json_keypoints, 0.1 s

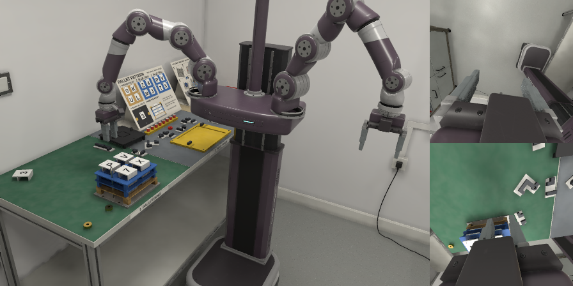R 312 -479 169, 1 0 -100, -100 3 -1, 34. L 174 528 324, 0 0 -100, 0 -100 0, 94. Base. Camera 1338 547 817, -80 -42 -43, -48 88 4
{"right": {"points": [311.3, -479.9, 289.4, 339.2, -480.2, 169.6, 285.1, -478.6, 169.2]}, "left": {"points": [173.8, 528.2, 443.8, 173.7, 471.0, 323.9, 173.7, 585.0, 323.7]}, "base": [0.0, 0.0, 0.000]}

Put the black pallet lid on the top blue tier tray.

{"right": {"points": [273.7, -515.0, 281.8, 300.8, -516.5, 161.8, 246.8, -513.9, 161.8]}, "left": {"points": [173.9, 528.3, 443.7, 173.8, 471.1, 323.8, 173.8, 585.1, 323.7]}, "base": [-0.1, 0.1, 0.000]}
